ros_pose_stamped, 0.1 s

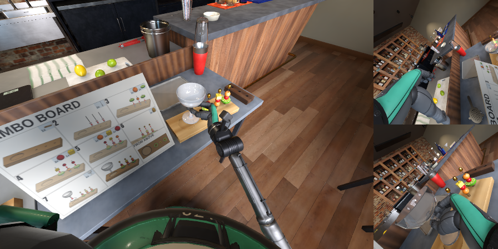R 488 41 125, 41 90 -15, 91 -42 -1, 3, tips 15 36 124, 23 54 126, 7 55 125, -11 43 56, -22 42 51. L 321 422 454, 35 10 -93, -91 28 -31, 96, tips 15 12 123, 21 -106 124, 4 -106 125, -13 -107 122, -28 -104 102. Base. Head 7 49. Camera 97 10 503, 62 8 -78, 12 -99 -1
right_pose: {position: {x: 0.4875, y: 0.0413, z: 0.1249}, orientation: {x: -0.641, y: -0.407, z: -0.545, w: 0.356}}
right_gripper: {position: 0.0035}
right_thumb: {thumb_x: 0.0146, thumb_y: 0.0361, thumb_z: 0.1241}
right_index: {index_x: 0.0225, index_y: 0.0538, index_z: 0.1255}
right_middle: {middle_x: 0.0067, middle_y: 0.0555, middle_z: 0.1249}
right_ring: {ring_x: -0.0105, ring_y: 0.0431, ring_z: 0.0555}
right_little: {little_x: -0.0221, little_y: 0.0420, little_z: 0.0507}
left_pose: {position: {x: 0.3206, y: 0.4223, z: 0.4537}, orientation: {x: -0.597, y: 0.781, z: -0.065, w: 0.171}}
left_gripper: {position: 0.0960}
left_thumb: {thumb_x: 0.0151, thumb_y: 0.0120, thumb_z: 0.1231}
left_index: {index_x: 0.0211, index_y: -0.1057, index_z: 0.1242}
left_middle: {middle_x: 0.0040, middle_y: -0.1062, middle_z: 0.1253}
left_ring: {ring_x: -0.0125, ring_y: -0.1069, ring_z: 0.1215}
left_little: {little_x: -0.0281, little_y: -0.1044, little_z: 0.1022}
base: {forward: 0.0000, left: 0.0000, turn_left: 0.000}
head: {pan: 0.123, tilt: 0.854}

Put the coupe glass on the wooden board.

right_pose: {position: {x: 0.4871, y: 0.0517, z: 0.0994}, orientation: {x: -0.642, y: -0.406, z: -0.545, w: 0.356}}
right_gripper: {position: 0.0000}
right_thumb: {thumb_x: 0.0177, thumb_y: 0.0544, thumb_z: 0.1175}
right_index: {index_x: 0.0208, index_y: 0.0424, index_z: 0.1208}
right_middle: {middle_x: 0.0057, middle_y: 0.0471, middle_z: 0.1201}
right_ring: {ring_x: -0.0103, ring_y: 0.0426, ring_z: 0.0556}
right_little: {little_x: -0.0217, little_y: 0.0420, little_z: 0.0506}
left_pose: {position: {x: 0.3202, y: 0.4223, z: 0.4538}, orientation: {x: -0.597, y: 0.781, z: -0.065, w: 0.172}}
base: {forward: -0.0001, left: 0.0001, turn_left: 0.000}
head: {pan: 0.120, tilt: 0.853}
